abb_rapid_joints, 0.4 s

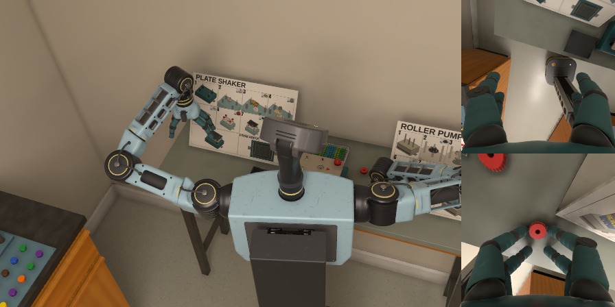R joints 79 75 -113 131 -116 67 -37, 315 -262 14, 0 0 -100, 17 -99 0, 28, tips 19 -23 131, 19 22 131, -19 17 129, -19 -17 129. L joints 110 77 -80 113 -73 115 -51, 379 346 345, 0 0 -100, 0 -100 0, 112, tips 19 66 131, 19 -66 131, -19 -66 131, -19 66 131. Torso joints 780. Base. Camera -830 -96 1638, 64 17 -75, 12 -98 -12
T_ROB_R: MoveAbsJ [78.9,75.0,-113.1,131.3,-116.1,67.3,-37.4], vmax, fine, tool0;
T_ROB_R: g_MoveTo 28.2;
T_ROB_R: Set_thumb [18.6,-22.7,130.7];
T_ROB_R: Set_index [18.6,21.7,130.7];
T_ROB_R: Set_middle [-18.6,16.6,129.2];
T_ROB_R: Set_ring [-18.6,-17.5,129.5];
T_ROB_L: MoveAbsJ [109.8,77.4,-79.5,112.6,-73.3,115.4,-50.5], vmax, fine, tool0;
T_ROB_L: g_MoveTo 111.7;
T_ROB_L: Set_thumb [18.6,66.1,131.0];
T_ROB_L: Set_index [18.6,-66.1,131.0];
T_ROB_L: Set_middle [-18.6,-66.1,131.0];
T_ROB_L: Set_ring [-18.6,66.1,131.0];
Set_torso [780.2];
Set_base [0.0,0.0,0.0];

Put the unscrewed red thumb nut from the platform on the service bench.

T_ROB_R: MoveAbsJ [78.8,74.9,-113.2,131.2,-116.1,67.3,-37.5], vmax, fine, tool0;
T_ROB_R: g_MoveTo 46.6;
T_ROB_R: Set_thumb [18.6,-30.7,130.7];
T_ROB_R: Set_index [18.6,30.2,130.7];
T_ROB_R: Set_middle [-18.6,25.0,130.4];
T_ROB_R: Set_ring [-18.6,-25.7,130.3];
